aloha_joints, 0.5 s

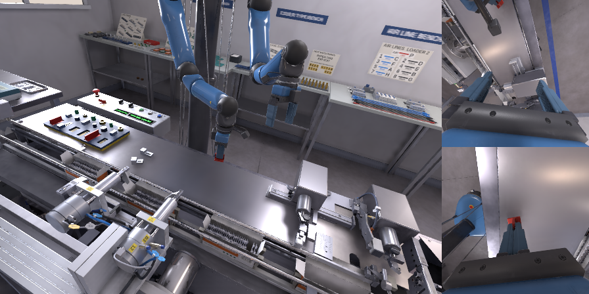R joints -23 30 63 0 -93 134, 571 -11 970, 0 0 -100, 93 -36 0, 4. L joints -5 39 87 0 -113 28, 661 161 1185, 21 -2 -98, -38 92 -10, 94. Torso joints 845. Base. Camera 1265 -220 1523, -78 23 -58, 20 97 12
[-0.095, 0.678, 1.511, -0.002, -1.977, 0.497, 1.00, -0.395, 0.525, 1.099, -0.003, -1.629, 2.336, 0.04, 0.845, 0.000, 0.000, 0.000]

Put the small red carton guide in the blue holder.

[-0.096, 0.677, 1.514, -0.003, -1.979, 0.498, 1.00, -0.338, 0.436, 1.263, 0.001, -1.704, 2.262, 0.00, 0.845, 0.000, 0.000, 0.000]
